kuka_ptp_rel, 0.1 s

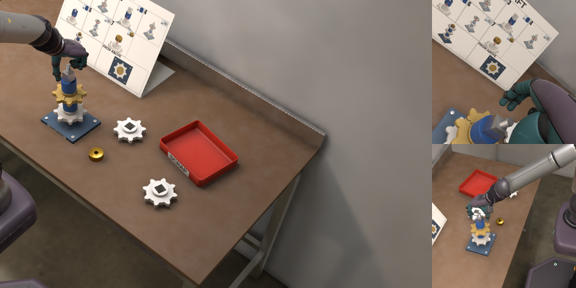R joints -36 13 -16 114 -30 22 49, 507 139 214, 0 0 -100, 100 -6 0, 61, tips 15 9 125, 23 85 125, 6 86 125, -10 40 67, -21 39 60. Torso joints 692. Camera -409 -765 1320, 63 28 -73, 54 -83 15

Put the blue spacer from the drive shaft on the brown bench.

PTP_REL {A1 -0.12, A2 0.29, A3 -0.22, A4 0.22, A5 -0.29, A6 -0.48, A7 0.38}
GRIP(61.8)
